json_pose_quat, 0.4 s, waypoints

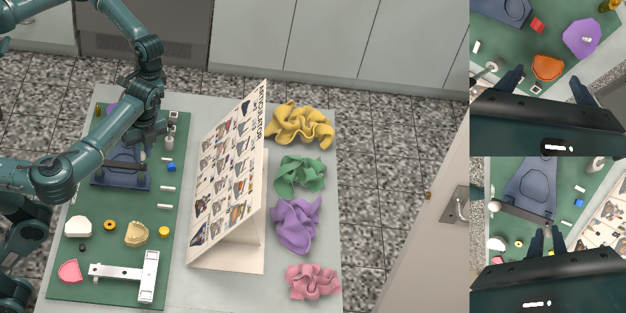R 506 -1 136, 0 0 -100, 82 58 0, 18. L 490 236 70, 0 0 -100, -48 88 0, 92. Base. Camera 672 -1226 1543, 4 66 -75, 99 6 10
{"right": {"position": [0.506, -0.001, 0.136], "rotation": [0.000, -0.459, -0.889, 0.000], "gripper": 0.018}, "left": {"position": [0.490, 0.236, 0.070], "rotation": [0.001, -0.246, 0.969, -0.001], "gripper": 0.092}, "base": [0.000, 0.000, 0.000]}

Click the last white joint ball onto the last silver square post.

{"right": {"position": [0.505, -0.001, 0.127], "gripper": 0.000}}
